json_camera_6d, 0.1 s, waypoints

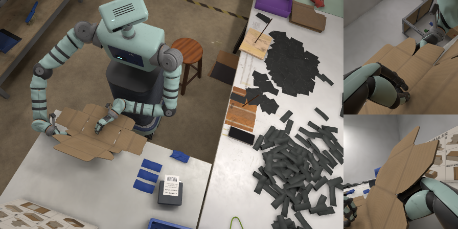R -537 135 1205, 86 15 48, 26 69 -67, 4, tips 13 31 105, 18 47 105, 4 48 106. L -428 99 1262, -48 81 34, 32 -20 93, 2, tips 13 -33 103, 18 -48 105, 3 -48 105. Base. Camera 1992, 10 -41 -91
{"right": {"position": [-0.537, 0.135, 1.205], "rotation": [0.433, -0.707, -0.559, 0.261, 0.692, -0.673], "gripper": 0.004, "thumb": [0.013, 0.031, 0.105], "index": [0.018, 0.047, 0.105], "middle": [0.004, 0.048, 0.106]}, "left": {"position": [-0.428, 0.099, 1.262], "rotation": [-0.818, -0.552, 0.163, 0.319, -0.200, 0.926], "gripper": 0.002, "thumb": [0.013, -0.033, 0.103], "index": [0.018, -0.048, 0.105], "middle": [0.003, -0.048, 0.105]}, "base": [0.000, 0.000, 0.000]}

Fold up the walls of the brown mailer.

{"right": {"position": [-0.538, 0.137, 1.206], "rotation": [0.438, -0.697, -0.567, 0.248, 0.700, -0.669], "gripper": 0.005, "thumb": [0.012, 0.031, 0.105], "index": [0.018, 0.047, 0.105], "middle": [0.004, 0.048, 0.105]}, "left": {"position": [-0.429, 0.105, 1.269], "rotation": [-0.818, -0.551, 0.166, 0.325, -0.205, 0.923], "gripper": 0.030, "thumb": [0.011, -0.005, 0.107], "index": [0.018, -0.048, 0.105], "middle": [0.003, -0.048, 0.105]}, "base": [0.000, 0.000, 0.000]}
